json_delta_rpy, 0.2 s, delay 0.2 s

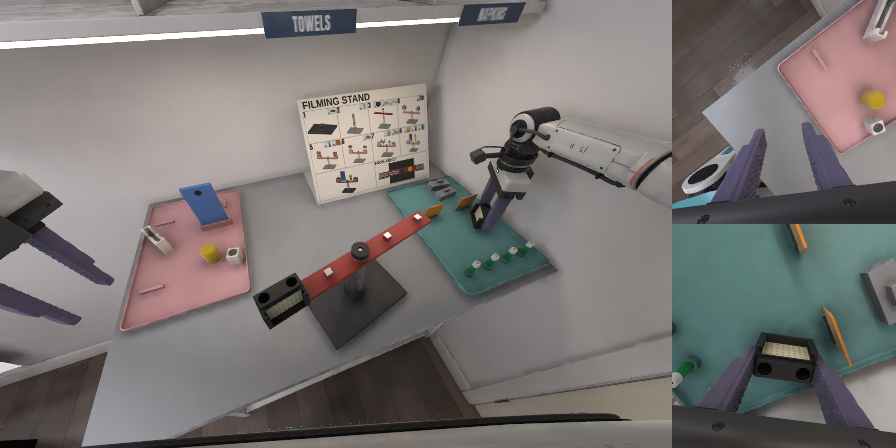R 570 -451 895, -3 -10 -99, 96 -28 0, 65. L 300 340 1057, 0 0 -100, 98 -19 0, 45. Base. Head -3 48. Camera 149 -4 1355, 67 -3 -74, -5 -100 0

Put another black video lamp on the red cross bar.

{"right": {"position": {"x": -2.1, "y": 4.5, "z": 20.1}, "grip": 0.43}}
